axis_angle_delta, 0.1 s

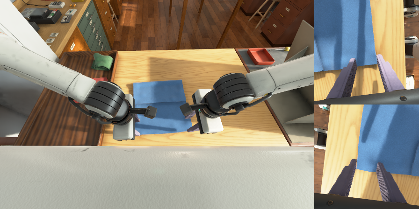R 315 -132 48, 11 10 -99, 99 8 11, 45. L 298 83 48, 12 -8 -99, -99 -7 -12, 45. Base. Head 0 60. Camera 137 0 508, 50 0 -87, 0 -100 0

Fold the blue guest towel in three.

right position: -0.3 0.0 -0.1; rotation: -0.71 0.71 0.00 0.7
left position: -0.2 -0.1 -0.1; rotation: 0.11 0.99 0.03 0.6
base: 0.0 0.0 0.0
head: 0.0 -0.1
